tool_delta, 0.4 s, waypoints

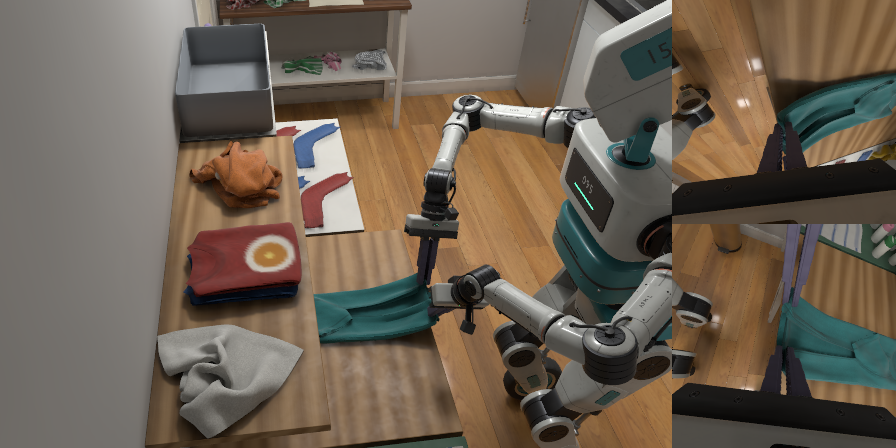R 230 1171 1118, -11 87 -48, -97 -20 -13, 8. L 246 1170 1009, -24 86 44, -97 -20 -14, 7. Base. Camera 2006, 0 66 75, 100 0 0

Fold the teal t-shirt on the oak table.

R508458483501500500499 L492458484501500500501 B500500500
